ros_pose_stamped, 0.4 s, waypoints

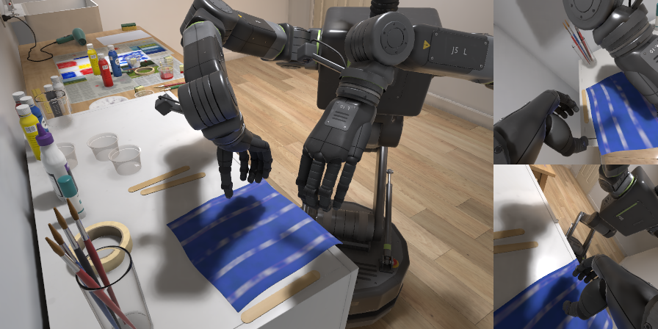R 541 -257 63, 14 0 -99, -96 24 -13, 51, tips 15 14 125, 21 80 126, 4 80 125, -12 80 122, -27 82 109. L 617 -99 138, -1 1 -100, -92 40 1, 51, tips 15 -14 124, 21 -80 126, 4 -80 125, -12 -80 122, -28 -82 109. Camera 1052 -94 482, -79 -22 -58, -25 97 -4
right_pose: {position: {x: 0.5415, y: -0.2575, z: 0.0626}, orientation: {x: -0.615, y: 0.785, z: -0.042, w: 0.053}}
right_gripper: {position: 0.0508}
right_thumb: {thumb_x: 0.0149, thumb_y: 0.0140, thumb_z: 0.1247}
right_index: {index_x: 0.0211, index_y: 0.0798, index_z: 0.1257}
right_middle: {middle_x: 0.0040, middle_y: 0.0798, middle_z: 0.1254}
right_ring: {ring_x: -0.0125, ring_y: 0.0802, ring_z: 0.1218}
right_little: {little_x: -0.0275, little_y: 0.0820, little_z: 0.1094}
left_pose: {position: {x: 0.6166, y: -0.0992, z: 0.1380}, orientation: {x: 0.547, y: -0.837, z: -0.005, w: 0.002}}
left_gripper: {position: 0.0509}
left_thumb: {thumb_x: 0.0151, thumb_y: -0.0139, thumb_z: 0.1241}
left_index: {index_x: 0.0209, index_y: -0.0795, index_z: 0.1256}
left_middle: {middle_x: 0.0041, middle_y: -0.0800, middle_z: 0.1254}
left_ring: {ring_x: -0.0124, ring_y: -0.0804, ring_z: 0.1216}
left_little: {little_x: -0.0277, little_y: -0.0820, little_z: 0.1089}

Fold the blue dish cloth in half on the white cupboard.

right_pose: {position: {x: 0.5347, y: -0.2854, z: 0.0453}, orientation: {x: -0.464, y: 0.886, z: -0.011, w: 0.014}}
right_gripper: {position: 0.0509}
right_thumb: {thumb_x: 0.0148, thumb_y: 0.0140, thumb_z: 0.1248}
right_index: {index_x: 0.0211, index_y: 0.0796, index_z: 0.1257}
right_middle: {middle_x: 0.0041, middle_y: 0.0802, middle_z: 0.1253}
right_ring: {ring_x: -0.0124, ring_y: 0.0807, ring_z: 0.1218}
right_little: {little_x: -0.0274, little_y: 0.0822, little_z: 0.1094}
left_pose: {position: {x: 0.6578, y: -0.1342, z: 0.0608}, orientation: {x: 0.453, y: -0.892, z: 0.001, w: 0.000}}
left_gripper: {position: 0.0510}
left_thumb: {thumb_x: 0.0152, thumb_y: -0.0136, thumb_z: 0.1241}
left_index: {index_x: 0.0209, index_y: -0.0796, index_z: 0.1256}
left_middle: {middle_x: 0.0041, middle_y: -0.0798, middle_z: 0.1254}
left_ring: {ring_x: -0.0124, ring_y: -0.0803, ring_z: 0.1216}
